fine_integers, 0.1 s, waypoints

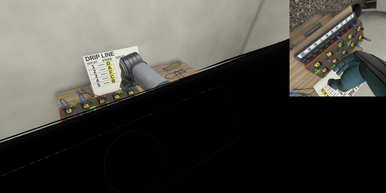R 524 -12 1149, 50 -67 -55, 36 74 -57, 20, tips 13 23 104, 18 55 105, 4 56 106. Base. Camera -13 176 1544, 71 -32 -63, -40 -91 0
52356,-1210,114858,1984,23110,-9323,2008,1292,2292,10413,1756,5536,10540,366,5585,10567,0,0,0

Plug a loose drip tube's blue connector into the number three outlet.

48031,-5007,104544,-5580,27923,-7980,2031,1301,2273,10415,1756,5538,10581,366,5615,10586,-53,62,-1
